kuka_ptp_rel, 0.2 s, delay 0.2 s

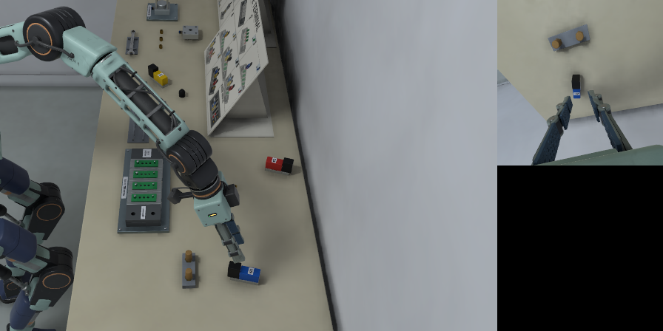R joints 37 57 -17 63 29 43 134, 568 -514 106, 32 -20 -93, 29 95 -10, 40. Torso joints 330. Camera 274 -1237 1157, 27 65 -71, 94 -32 7

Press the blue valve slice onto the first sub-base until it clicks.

PTP_REL {A1 0.16, A2 2.59, A3 -1.20, A4 -3.33, A5 1.45, A6 0.59, A7 6.12}
